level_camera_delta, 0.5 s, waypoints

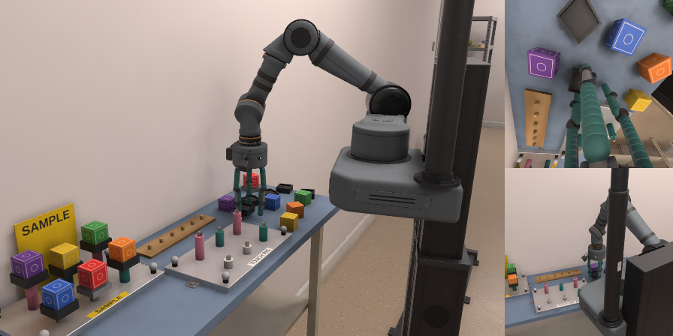R -6 515 1279, 0 100 0, 85 0 53, 57. Base. Camera 543, 0 29 96, 100 0 0

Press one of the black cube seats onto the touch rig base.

R493427427500500500497 B500500500
